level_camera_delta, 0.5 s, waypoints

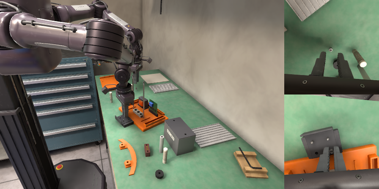R -82 475 708, 0 100 0, -46 0 89, 9. L -38 443 1042, 0 100 0, -35 0 -94, 24. Base. Camera 1329, 0 46 89, 100 0 0

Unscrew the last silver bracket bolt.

R500500500500365500491 L500500500 B500500500
